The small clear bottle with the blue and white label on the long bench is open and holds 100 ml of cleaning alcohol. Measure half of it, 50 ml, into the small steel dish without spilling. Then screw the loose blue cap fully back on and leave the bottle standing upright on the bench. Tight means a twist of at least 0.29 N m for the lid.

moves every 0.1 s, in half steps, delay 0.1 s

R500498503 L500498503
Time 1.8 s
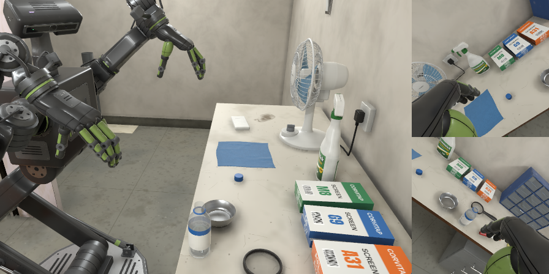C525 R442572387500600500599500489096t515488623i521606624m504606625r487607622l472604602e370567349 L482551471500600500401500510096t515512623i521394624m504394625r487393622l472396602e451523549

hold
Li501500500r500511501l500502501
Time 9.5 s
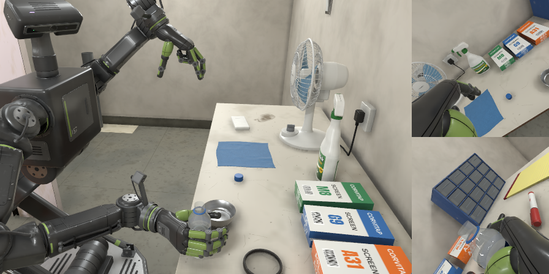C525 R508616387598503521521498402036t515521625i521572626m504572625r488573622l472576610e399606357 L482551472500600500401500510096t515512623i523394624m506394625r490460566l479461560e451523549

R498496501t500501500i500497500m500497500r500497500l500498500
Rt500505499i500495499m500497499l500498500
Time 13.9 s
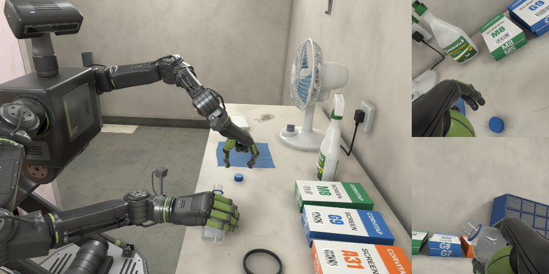C525 R516617396585552512551426456002t516540620i520556622m504557622r488561622l472565609e404597355 L527619462500600500400500493055t515488625i524418625m506419626r490460566l479461559e470560531

R496502501487500502500
R493506498471502504500
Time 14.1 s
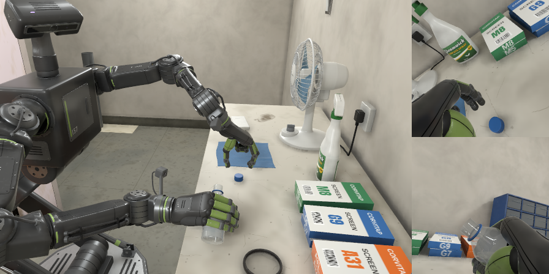C525 R516617396584553510552425459002t516540620i520556622m504557622r488561622l472565609e404597355 L527619462500600500400500493055t515488625i524418625m506419626r490460566l479461559e470560531

R493508498465502506500
R494510499466502505500l501497500
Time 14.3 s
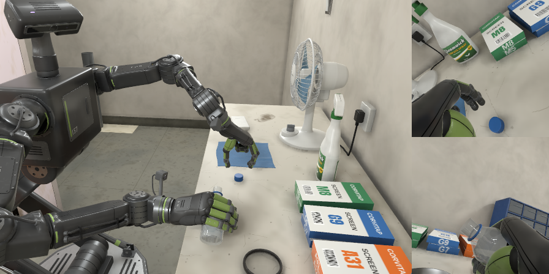C525 R515619395583556500554421471002t516540620i520556622m504557622r488561622l472565609e404596355 L527619462500600500400500493055t515488625i524418625m506419626r490460566l479461559e470560531

R498510497466500505500
R498508497468500504500t503523489i500488496m500498500r500498500l501498500
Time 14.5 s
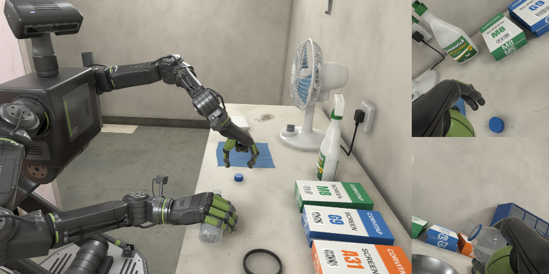C525 R515620394582557495555419479002t516540620i520556622m504557622r488561622l472565609e404596355 L527619462500600500400500493055t515488625i524418625m506419626r490460566l479461559e470560531

R498504497475500504500
R497504500482500503500
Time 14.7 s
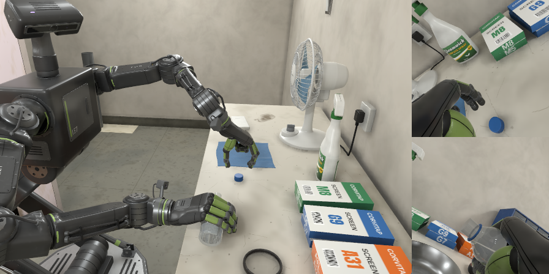C525 R515621393581557489556418487000t517542619i521556622m504555622r488559622l473565609e405596355 L527619462500600500400500493055t515488625i524418625m506419626r490460566l479461559e470560531

R498500501488500501500
R498500501493500500500
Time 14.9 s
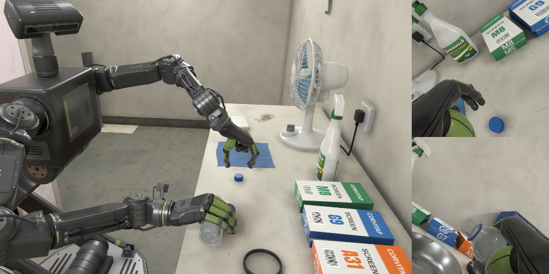C525 R515622393581557486556418490000t517542619i521556622m504555622r488559622l473565609e405596355 L527619462500600500400500493055t515488625i524418625m506419626r490460566l479461559e470560531

R498498501496500501500
hold
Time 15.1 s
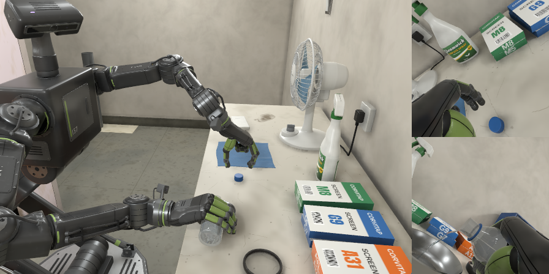C525 R515622393581557485556418492000t517542619i521555622m504555622r488559622l473565609e405596355 L527619462500600500400500493055t515488625i524418625m506419626r490460566l479461559e470560531

R498496501498500501500
R498498501
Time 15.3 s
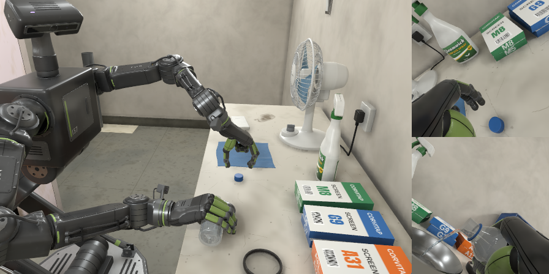C525 R515622393581557485557418492000t517542619i521555622m504555622r488559622l473565609e405596355 L527619462500600500400500493055t515488625i524418625m506419626r490460566l479461559e470560531

R498498501497500500500
hold
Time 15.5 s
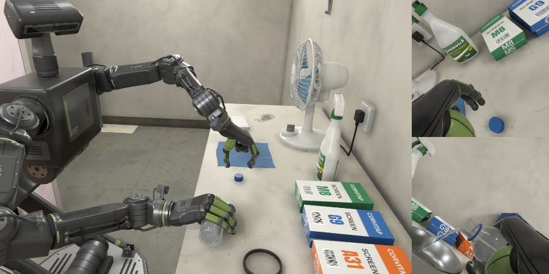C525 R515622393581557484557418493000t517542619i521555622m504555622r488559622l473565609e405596355 L527619462500600500400500493055t515488625i524418625m506419626r490460566l479461559e470560531

R497496502498500501500
R497496502498500501500
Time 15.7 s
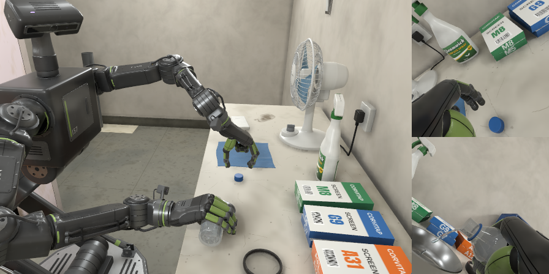C525 R515622393581557484557418493000t517542619i521555622m504555622r488559622l473565609e405596355 L527619462500600500400500493055t515488625i524418625m506419626r490460566l479461559e470560531

hold
R498498501497500500500
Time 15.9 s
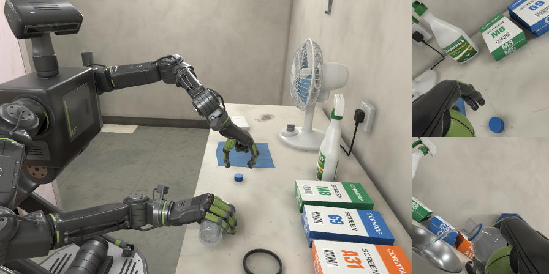C525 R515622393581557484557418494000t517542619i521555622m504555622r488559622l473565609e405596355 L527619462500600500400500493055t515488625i524418625m506419626r490460566l479461559e470560531

hold
R500498503498500501500
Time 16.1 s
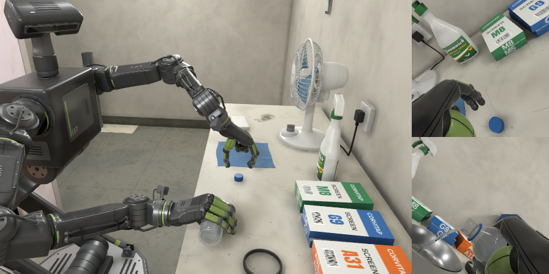C525 R515622393581557484557418494000t517542619i521555622m504555622r488559622l473565609e405596355 L527619462500600500400500493055t515488625i524418625m506419626r490460566l479461559e470560531

R500498503498500501500
R500498503497500500500
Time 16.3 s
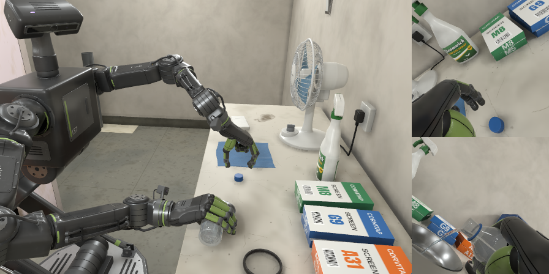C525 R515622393580557483557418495000t517542619i521555622m504555622r488559622l473565609e405596355 L527619462500600500400500493055t515488625i524418625m506419626r490460566l479461559e470560531

hold
R497496502498500501500
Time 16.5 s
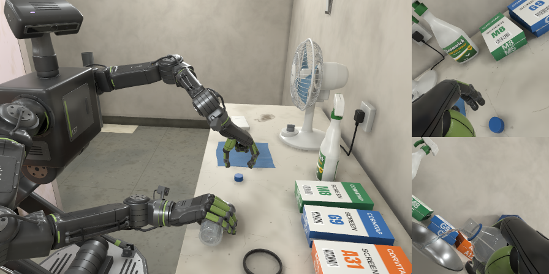C525 R515622393581557483557418496000t517542619i521555622m504555622r488559622l473565609e405596355 L527619462500600500400500493055t515488625i524418625m506419626r490460566l479461559e470560531

R497498502498500501500
R498498501497500500500
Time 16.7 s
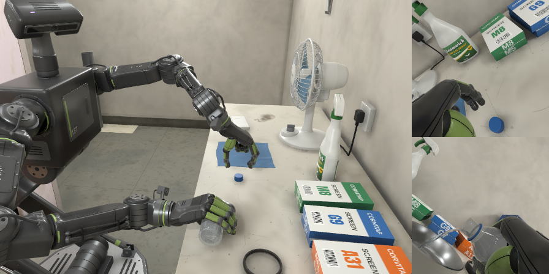C525 R515622393580557483557418496000t517542619i521555622m504555622r488559622l473565609e405596355 L527619462500600500400500493055t515488625i524418625m506419626r490460566l479461559e470560531

R498498501497500500500
R498496501
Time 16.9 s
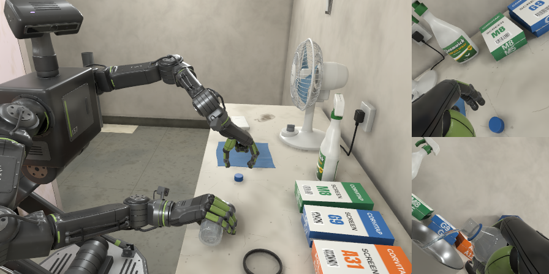C525 R515623393580557482557418497000t517542619i521555622m504555622r488559622l473565609e405596355 L527619462500600500400500493055t515488625i524418625m506419626r490460566l479461559e470560531

R498494501498500501500
R498494501496500501500
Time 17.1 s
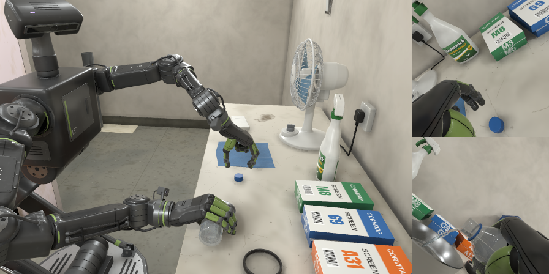C525 R515622393580557481558418497000t517542619i521555622m504555622r488559622l473565609e405596355 L527619462500600500400500493055t515488625i524418625m506419626r490460566l479461559e470560531

hold
R498496501497500500500
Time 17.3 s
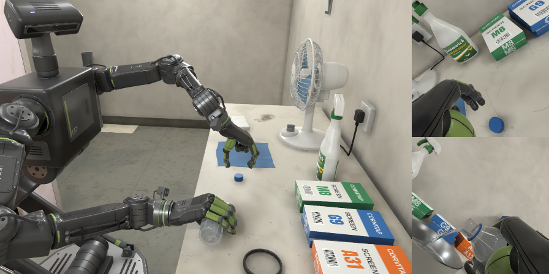C525 R515622393580557481558418498000t517542619i521555622m504555622r488559622l473565609e405596355 L527619462500600500400500493055t515488625i524418625m506419626r490460566l479461559e470560531

hold
R498496501498500501500
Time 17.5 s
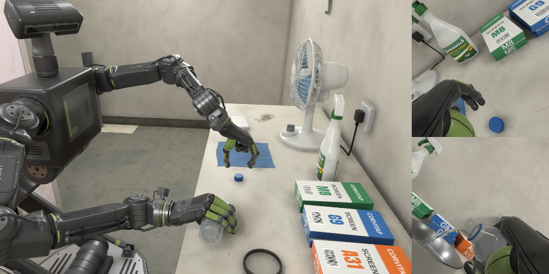C525 R515622392580557480557418499000t517542619i521555622m504555622r488559622l473565609e405595355 L527619462500600500400500493055t515488625i524418625m506419626r490460566l479461559e470560531

hold
hold
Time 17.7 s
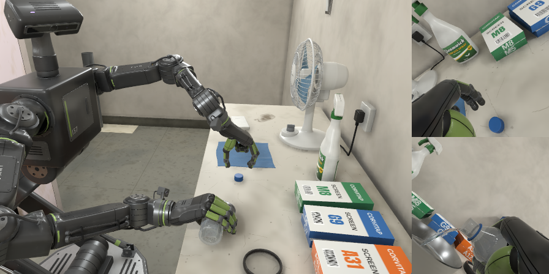C525 R515622392580557480558418499000t517542619i521555622m504555622r488559622l473565609e405595355 L527619462500600500400500493055t515488625i524418625m506419626r490460566l479461559e470560531

hold
hold
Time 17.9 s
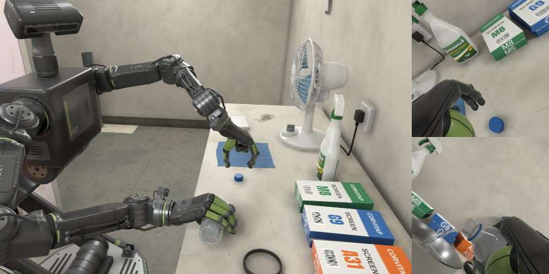C525 R515622392580557480558418499000t517542619i521555622m504555622r488559622l473565609e405595355 L527619462500600500400500493055t515488625i524418625m506419626r490460566l479461559e470560531

hold
hold
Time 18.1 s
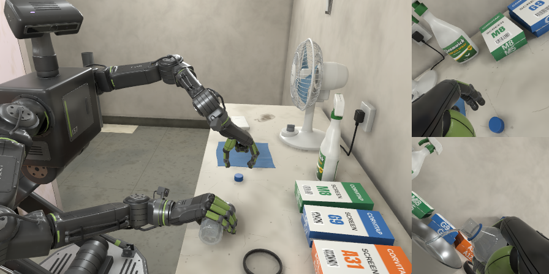C525 R515622392580557480558418499000t517542619i521555622m504555622r488559622l473565609e405595355 L527619462500600500400500493055t515488625i524418625m506419626r490460566l479461559e470560531

hold
hold
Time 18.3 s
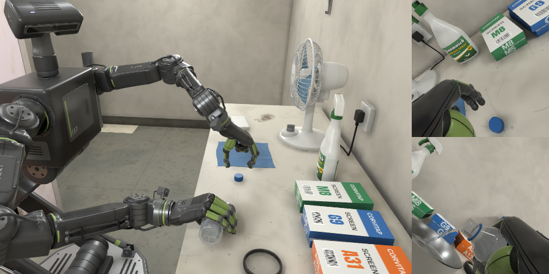C525 R515622392580557480558418499000t517542619i521555622m504555622r488559622l473565609e405595355 L527619462500600500400500493055t515488625i524418625m506419626r490460566l479461559e470560531

hold
hold
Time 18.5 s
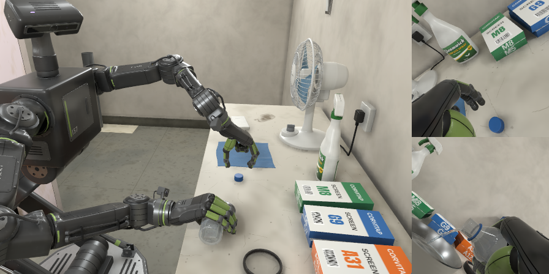C525 R515622392580557480558418499000t517542619i521555622m504555622r488559622l473565609e405595355 L527619462500600500400500493055t515488625i524418625m506419626r490460566l479461559e470560531

hold
hold
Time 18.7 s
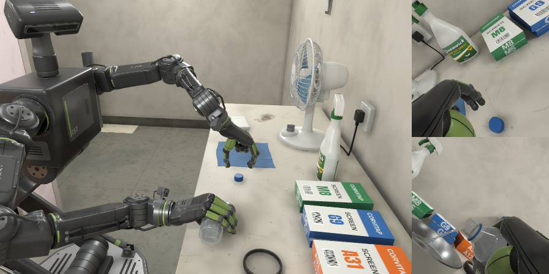C525 R515622392580557480558418499000t517542619i521555622m504555622r488559622l473565609e405595355 L527619462500600500400500493055t515488625i524418625m506419626r490460566l479461559e470560531

hold
hold
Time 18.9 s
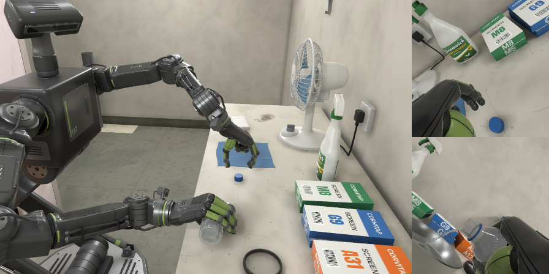C525 R515622392580557480558418499000t517542619i521555622m504555622r488559622l473565609e405595355 L527619462500600500400500493055t515488625i524418625m506419626r490460566l479461559e470560531

R497498502502500499500
R497500502509500498500
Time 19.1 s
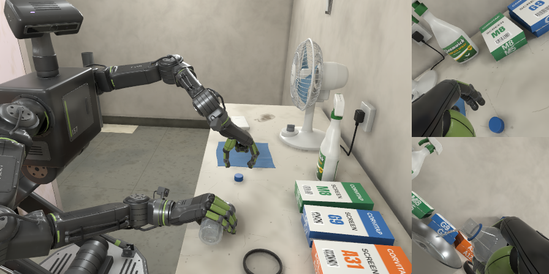C525 R515622393580557481558418498000t517542619i521555622m504555622r488559622l473565609e405595355 L527619462500600500400500493055t515488625i524418625m506419626r490460566l479461559e470560531

R498496504516500498500
R499490506520500497500e502496499
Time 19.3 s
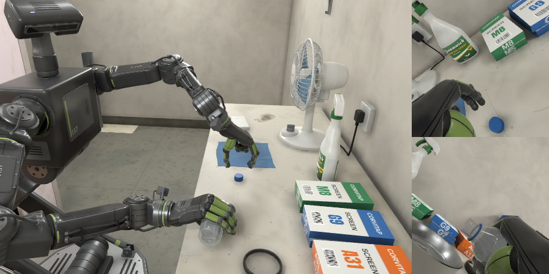C525 R515622393580557484557418494000t517542619i521555622m504555622r488559622l473565609e405596355 L527619462500600500400500493055t515488625i524418625m506419626r490460566l479461559e470560531

R499486506525500496500
R499484506529500496500
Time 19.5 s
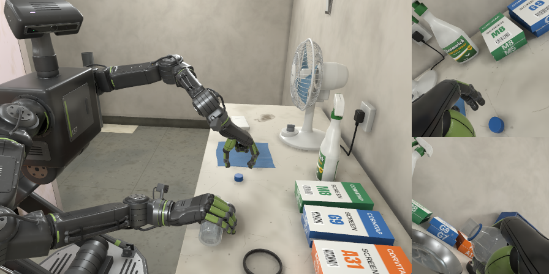C525 R515621393581557489556418486000t517542619i521555622m504555622r488559622l473565609e405595355 L527619462500600500400500493055t515488625i524418625m506419626r490460566l479461559e470560531

R500486507529500496500
R500488507525500496500
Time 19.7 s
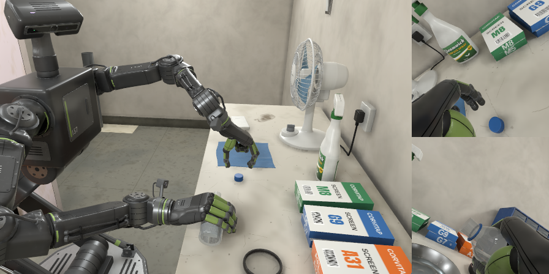C525 R516620394582557497554420475000t517542619i521555622m504555622r488559622l473565609e405596355 L527619462500600500400500493055t515488625i524418625m506419626r490460566l479461559e470560531

R499490506518500497500
R498492504512500499500
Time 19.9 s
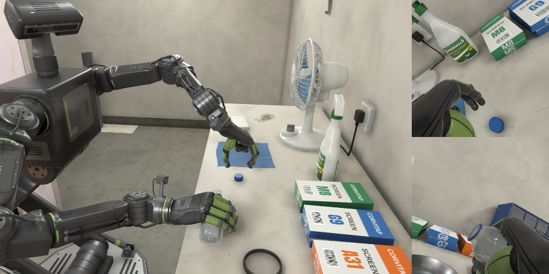C525 R516619395583556500554421471000t517542619i521555622m504555622r488559622l473565609e404596355 L527619462500600500400500493055t515488625i524418625m506419626r490460566l479461559e470560531

R500494503506500498500
hold
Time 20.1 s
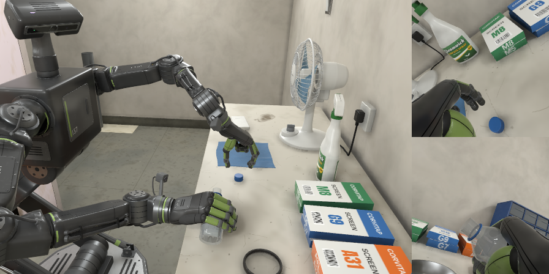C525 R516619395583555502553421469000t517542619i521555622m504555622r488559622l473565609e404596355 L527619462500600500400500493055t515488625i524418625m506419626r490460566l479461559e470560531

hold
hold
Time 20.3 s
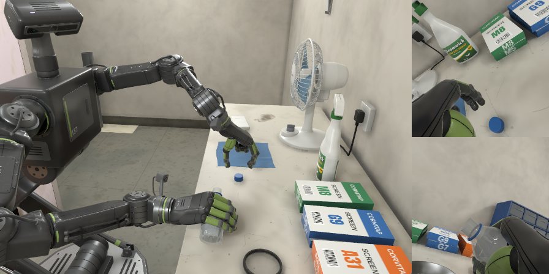C525 R516619395583555502553421469000t517542619i521555622m504555622r488559622l473565609e404596355 L527619462500600500400500493055t515488625i524418625m506419626r490460566l479461559e470560531

hold
hold
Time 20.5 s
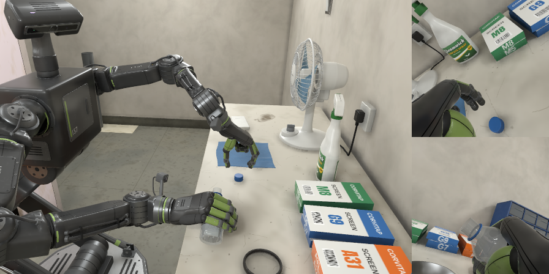C525 R516619395583555502553421469000t517542619i521555622m504555622r488559622l473565609e404596355 L527619462500600500400500493055t515488625i524418625m506419626r490460566l479461559e470560531

hold
hold
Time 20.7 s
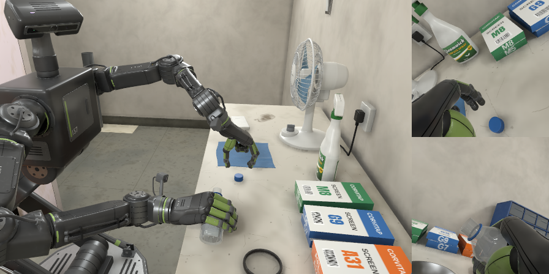C525 R516619395583555502553421469000t517542619i521555622m504555622r488559622l473565609e405596355 L527619462500600500400500493055t515488625i524418625m506419626r490460566l479461559e470560531

hold
hold
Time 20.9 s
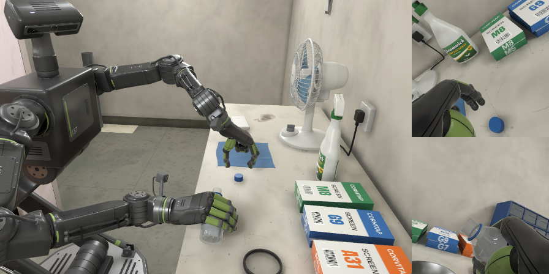C525 R516619395583555502553421469000t517542619i521555622m504555622r488559622l473565609e405596355 L527619462500600500400500493055t515488625i524418625m506419626r490460566l479461559e470560531

hold
R496502498485500504500
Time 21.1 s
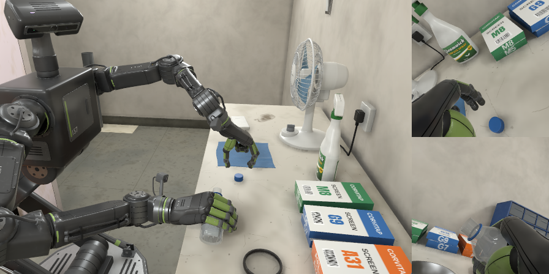C525 R516619395583555502553421469000t517542619i521555622m504555622r488559622l473565609e405596355 L527619462500600500400500493055t515488625i524418625m506419626r490460566l479461559e470560531

R495508496472500506500
R498510497466500505500
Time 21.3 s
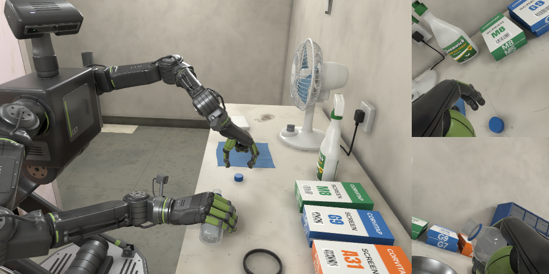C525 R515620394582557496555420477000t517542619i521555622m504555622r488559622l473565609e404596355 L527619462500600500400500493055t515488625i524418625m506419626r490460566l479461559e470560531

R498510497466500505500
R497508500471500504500
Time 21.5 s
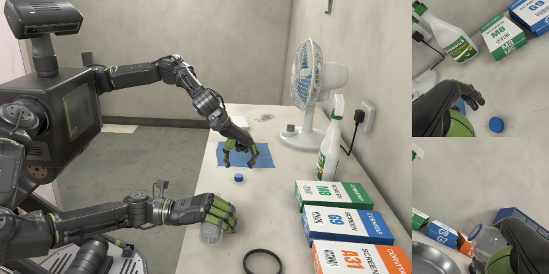C525 R515622393581558487557418490000t517542619i521555622m504555622r488559622l473565609e405595355 L527619462500600500400500493055t515488625i524418625m506419626r490460566l479461559e470560531

R497504500475500504500
R497500500481500502500
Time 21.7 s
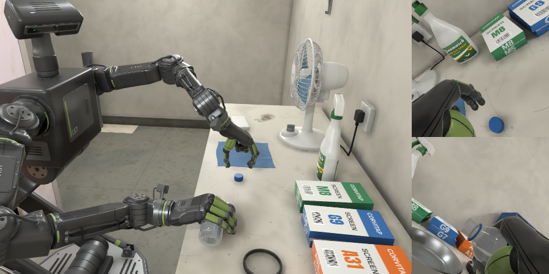C525 R515622393580557483558418495000t517542619i521555622m504555622r488559622l473565609e405595355 L527619462500600500400500493055t515488625i524418625m506419626r490460566l479461559e470560531

R497494500487500502500
R498494501491500502500
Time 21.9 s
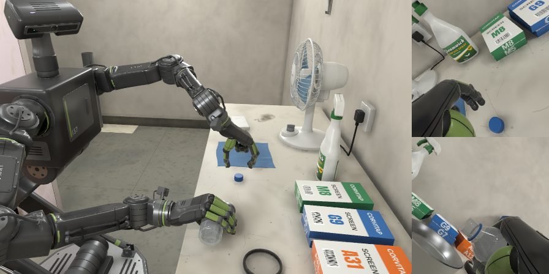C525 R515622392580557480558419500000t517542619i521555622m504555622r488559622l473565609e405595355 L527619462500600500400500493055t515488625i524418625m506419626r490460566l479461559e470560531

R497494502496500501500
hold
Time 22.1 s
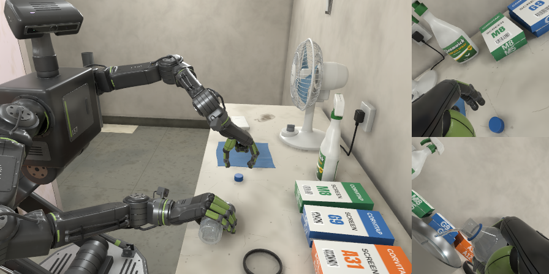C525 R515622392580557479558419501000t517542619i521555622m504555622r488559622l473565609e405595355 L527619462500600500400500493055t515488625i524418625m506419626r490460566l479461559e470560531

hold
R498498501503500500500
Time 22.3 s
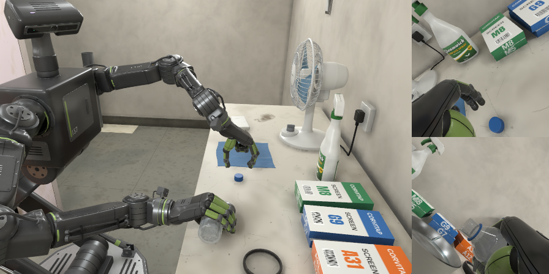C525 R515622392579557479558419501000t517542619i521555622m504555622r488559622l473565609e405595355 L527619462500600500400500493055t515488625i524418625m506419626r490460566l479461559e470560531

R498500501506500498500
R500500503513500498500
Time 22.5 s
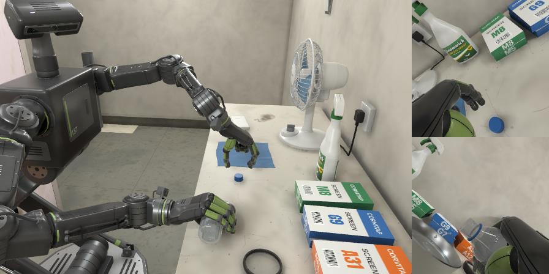C525 R515622392580557480558419499000t517542619i521555622m504555622r488559622l473565609e405595355 L527619462500600500400500493055t515488625i524418625m506419626r490460566l479461559e470560531

R499496506519500498500
R499492506525500496500
